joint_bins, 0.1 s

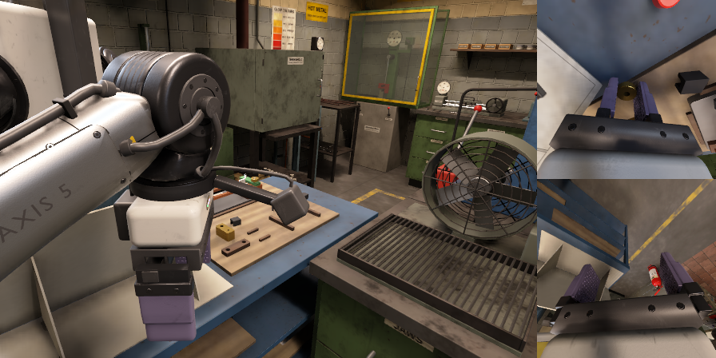R joints 38 72 -25 135 89 -110 54, 347 -357 299, 0 0 -100, 0 -100 0, 94. L joints 22 47 -70 136 36 -96 73, 239 174 27, -1 0 -100, 8 100 0, 27. Torso joints 428. Base. Camera 411 -615 510, 5 93 -37, 100 -5 3

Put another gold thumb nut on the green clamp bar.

128 128 128 128 128 128 128 255 129 128 129 129 129 127 129 1 128 128 128 128
